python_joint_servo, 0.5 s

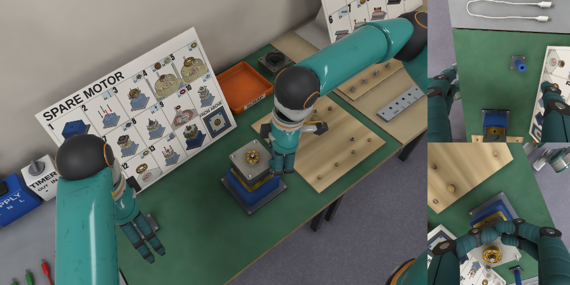R joints 123 58 -67 108 101 -95 -58, 480 -74 126, 9 5 -99, -72 69 -3, 0, tips 0 -9 129, 12 4 128, -12 10 132. L joints 132 64 -82 74 -73 101 25, 596 225 173, 0 0 -100, 97 -25 0, 126, tips 0 76 146, 12 -74 147, -12 -74 147. Torso joints 357. Base. Camera 277 262 778, 44 -36 -82, -75 -65 -11
right.servo_j([2.146, 1.008, -1.172, 1.879, 1.764, -1.653, -1.004])
right.gripper.move(0.000)
right.move_thumb(0.000, -0.009, 0.129)
right.move_index(0.012, 0.004, 0.128)
right.move_middle(-0.012, 0.010, 0.132)
left.servo_j([2.297, 1.115, -1.428, 1.283, -1.279, 1.761, 0.440])
left.gripper.move(0.126)
left.move_thumb(0.000, 0.076, 0.146)
left.move_index(0.012, -0.074, 0.147)
left.move_middle(-0.012, -0.074, 0.147)
torso.move(0.357)
base.move(0.000, 0.000, 0.000)

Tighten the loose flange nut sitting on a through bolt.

right.servo_j([2.201, 1.007, -1.233, 1.873, 1.792, -1.615, 0.087])
right.move_thumb(0.000, -0.006, 0.127)
right.move_index(0.012, 0.004, 0.129)
right.move_middle(-0.012, 0.004, 0.129)
left.servo_j([2.301, 1.115, -1.427, 1.282, -1.279, 1.765, 0.440])
torso.move(0.355)
